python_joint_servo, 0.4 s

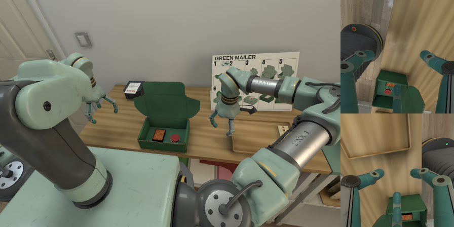R joints 103 50 -107 111 -114 97 70, 465 -258 919, 1 0 -100, -77 64 0, 60, tips 0 -38 147, 33 19 146, -33 19 146. L joints 103 57 -93 114 -119 117 63, 438 294 990, 0 0 -100, 70 71 0, 100, tips 0 58 147, 50 -29 146, -50 -29 146. Torso joints 324. Base. Camera -69 -185 1506, 70 21 -69, 19 -98 -11
right.servo_j([1.801, 0.876, -1.863, 1.936, -1.993, 1.686, 1.216])
right.gripper.move(0.060)
right.move_thumb(0.000, -0.038, 0.147)
right.move_index(0.033, 0.019, 0.146)
right.move_middle(-0.033, 0.019, 0.146)
left.servo_j([1.805, 1.001, -1.616, 1.984, -2.076, 2.036, 1.100])
left.gripper.move(0.100)
left.move_thumb(0.000, 0.058, 0.147)
left.move_index(0.050, -0.029, 0.146)
left.move_middle(-0.050, -0.029, 0.146)
torso.move(0.324)
base.move(0.000, 0.000, 0.000)

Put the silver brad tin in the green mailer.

right.servo_j([1.861, 1.109, -1.968, 1.767, -1.987, 1.692, 0.868])
right.gripper.move(0.063)
right.move_index(0.034, 0.020, 0.146)
right.move_middle(-0.034, 0.020, 0.146)
left.servo_j([1.803, 0.999, -1.616, 1.983, -2.077, 2.035, 1.100])
left.gripper.move(0.101)
left.move_thumb(0.000, 0.059, 0.146)
left.move_index(0.051, -0.029, 0.146)
